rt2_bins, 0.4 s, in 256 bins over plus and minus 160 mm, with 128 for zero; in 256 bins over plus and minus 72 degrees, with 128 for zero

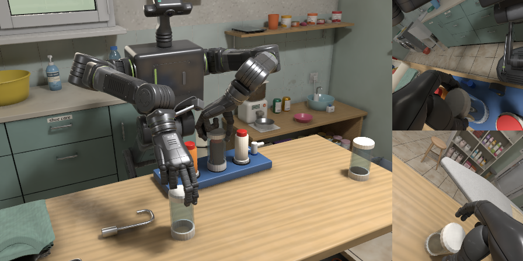R 722 -219 124, 0 0 -100, 100 0 0, 81, tips 15 -1 124, 24 94 126, 7 94 125, -10 40 66, -21 39 60. L 512 -22 138, 0 0 -100, 64 77 0, 49, tips 11 -14 124, 24 -78 125, 6 -78 125, -10 -41 57, -22 -42 51. Camera 1400 -473 576, -85 37 -39, 41 91 -3

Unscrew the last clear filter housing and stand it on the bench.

0 98 117 163 128 128 138 40 128 128 128 128 128 128 128 128 128 128 128 128 128 128 128 127 128 128 128 128 146 164 131 127 128 128 128 128 129 129 128 127 127 127 128 128 128
